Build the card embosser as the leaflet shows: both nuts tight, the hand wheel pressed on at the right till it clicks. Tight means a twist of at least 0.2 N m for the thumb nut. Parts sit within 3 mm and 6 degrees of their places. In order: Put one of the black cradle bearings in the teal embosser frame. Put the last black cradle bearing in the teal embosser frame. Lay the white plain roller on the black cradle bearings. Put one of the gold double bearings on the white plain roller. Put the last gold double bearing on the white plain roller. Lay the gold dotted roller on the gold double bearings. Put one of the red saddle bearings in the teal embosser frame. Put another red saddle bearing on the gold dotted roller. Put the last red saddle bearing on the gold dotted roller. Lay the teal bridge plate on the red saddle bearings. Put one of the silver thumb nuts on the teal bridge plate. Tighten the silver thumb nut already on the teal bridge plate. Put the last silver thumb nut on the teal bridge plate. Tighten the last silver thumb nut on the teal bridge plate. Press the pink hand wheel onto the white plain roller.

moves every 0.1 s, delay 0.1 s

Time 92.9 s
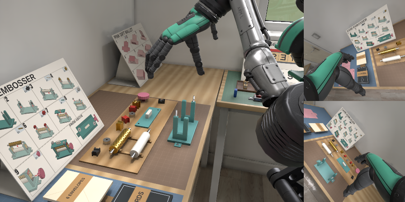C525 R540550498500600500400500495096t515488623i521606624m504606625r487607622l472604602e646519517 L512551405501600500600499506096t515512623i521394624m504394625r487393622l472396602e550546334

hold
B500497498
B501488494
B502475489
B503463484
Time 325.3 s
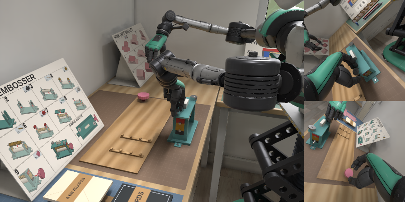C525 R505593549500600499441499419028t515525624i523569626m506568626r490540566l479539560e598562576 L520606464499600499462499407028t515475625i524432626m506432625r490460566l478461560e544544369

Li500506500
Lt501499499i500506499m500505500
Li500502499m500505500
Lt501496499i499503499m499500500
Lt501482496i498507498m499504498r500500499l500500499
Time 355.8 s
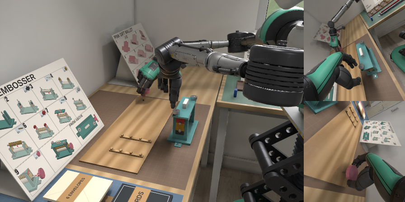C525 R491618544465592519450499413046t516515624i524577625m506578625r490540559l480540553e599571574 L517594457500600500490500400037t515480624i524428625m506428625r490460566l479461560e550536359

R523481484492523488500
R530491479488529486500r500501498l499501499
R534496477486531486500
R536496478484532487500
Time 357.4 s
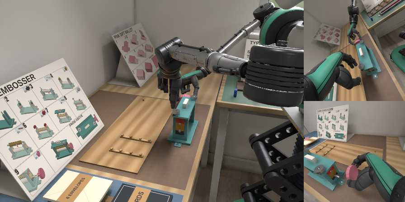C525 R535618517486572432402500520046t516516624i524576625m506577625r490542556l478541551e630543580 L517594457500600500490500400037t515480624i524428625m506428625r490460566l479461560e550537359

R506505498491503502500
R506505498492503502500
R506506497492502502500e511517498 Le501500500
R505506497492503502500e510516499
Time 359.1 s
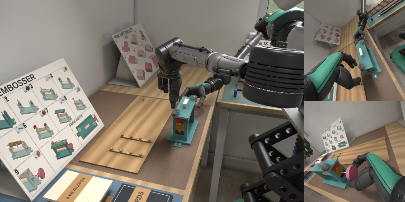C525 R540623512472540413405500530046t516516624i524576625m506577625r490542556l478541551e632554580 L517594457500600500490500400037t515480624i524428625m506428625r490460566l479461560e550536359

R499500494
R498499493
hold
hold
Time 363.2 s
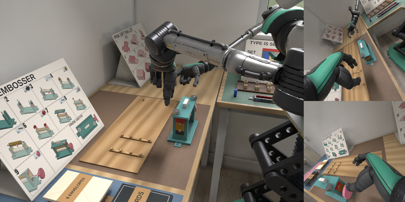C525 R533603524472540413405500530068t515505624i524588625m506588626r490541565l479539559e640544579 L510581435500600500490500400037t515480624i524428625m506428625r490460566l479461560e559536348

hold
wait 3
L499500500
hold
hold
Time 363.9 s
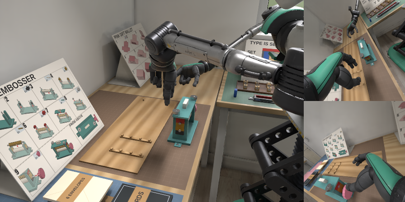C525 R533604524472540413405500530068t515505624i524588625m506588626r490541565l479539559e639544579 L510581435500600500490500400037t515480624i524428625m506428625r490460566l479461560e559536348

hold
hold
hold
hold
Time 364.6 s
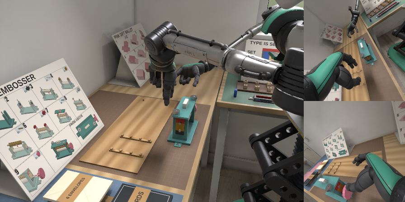C525 R533604524472540413405500530068t515505624i524588625m506588626r490541565l479539559e639544579 L510581435500600500490500400037t515480624i524428625m506428625r490460566l479461560e559536348

done
